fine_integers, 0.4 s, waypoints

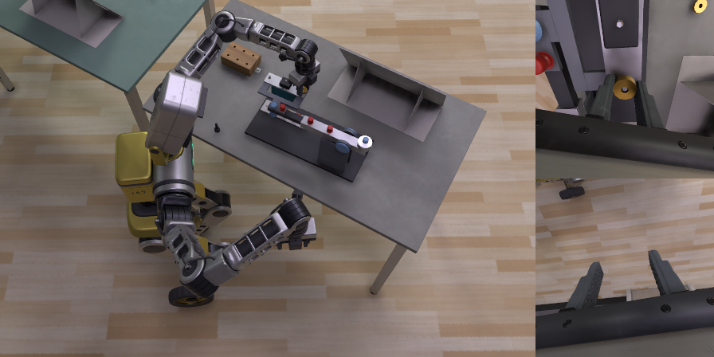R 380 -360 429, 0 0 -100, 100 0 0, 59. L 503 275 232, 0 -1 -100, 77 64 0, 26. Base. Camera 276 -843 1826, 4 44 -90, 99 -10 -1
37956,-35953,42949,22231,22179,39,5945,50339,27531,23243,13318,28411,-81,2646,0,0,0

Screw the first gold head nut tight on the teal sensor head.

37932,-35971,42953,22229,22180,43,5945,50290,27445,23243,20002,24190,-85,0,-6,1,-1
